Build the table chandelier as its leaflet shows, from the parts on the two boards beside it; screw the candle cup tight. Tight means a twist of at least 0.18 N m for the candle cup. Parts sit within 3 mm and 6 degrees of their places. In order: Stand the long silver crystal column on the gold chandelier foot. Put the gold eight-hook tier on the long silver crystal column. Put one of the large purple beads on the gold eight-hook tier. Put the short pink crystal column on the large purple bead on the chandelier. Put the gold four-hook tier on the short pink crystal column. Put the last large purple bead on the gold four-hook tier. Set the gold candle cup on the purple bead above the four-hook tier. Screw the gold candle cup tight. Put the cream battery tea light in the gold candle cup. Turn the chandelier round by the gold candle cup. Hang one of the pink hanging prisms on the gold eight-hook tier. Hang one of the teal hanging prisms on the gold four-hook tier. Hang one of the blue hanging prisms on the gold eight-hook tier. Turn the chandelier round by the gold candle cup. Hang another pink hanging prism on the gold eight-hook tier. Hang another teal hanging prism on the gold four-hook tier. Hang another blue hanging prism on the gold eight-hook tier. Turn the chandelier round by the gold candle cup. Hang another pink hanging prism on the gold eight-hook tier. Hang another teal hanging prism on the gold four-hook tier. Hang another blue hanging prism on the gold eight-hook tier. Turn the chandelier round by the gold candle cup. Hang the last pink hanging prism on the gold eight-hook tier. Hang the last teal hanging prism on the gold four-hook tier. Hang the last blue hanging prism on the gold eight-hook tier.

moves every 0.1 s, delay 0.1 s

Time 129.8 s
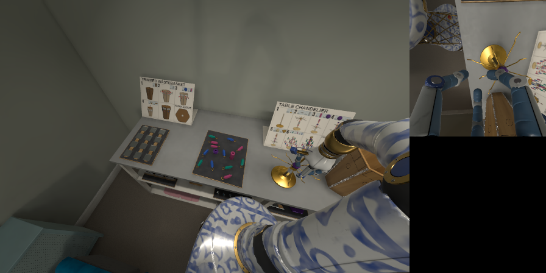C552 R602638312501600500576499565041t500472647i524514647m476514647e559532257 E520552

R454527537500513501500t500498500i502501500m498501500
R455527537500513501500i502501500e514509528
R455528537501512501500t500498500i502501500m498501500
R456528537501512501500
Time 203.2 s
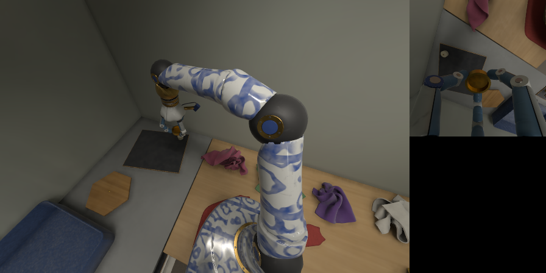C552 R473612346499600501467501406041t500472646i525514646m475514646e536548295 E520552

R503481491499494500500
R501492496
hold
hold
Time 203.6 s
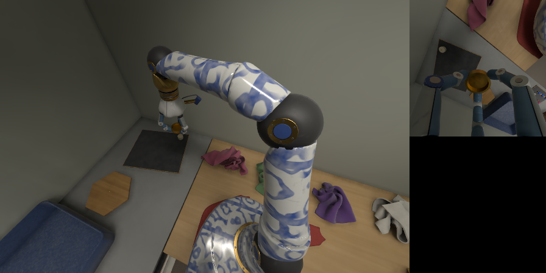C552 R474605342499600500475500403041t500472646i525514646m475514646e538544290 E520552

hold
B494499504
B483498510
B471496517
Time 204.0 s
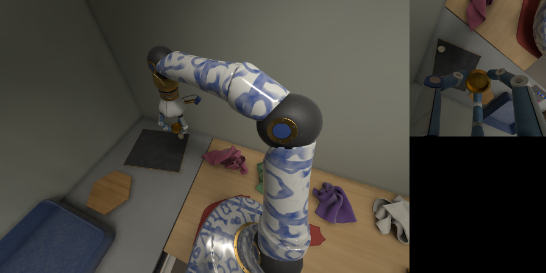C552 R474605342500600500474500403041t500472646i525514646m475514646e538544291 E520552

B461494524
B452493530
B445492534
B439490537
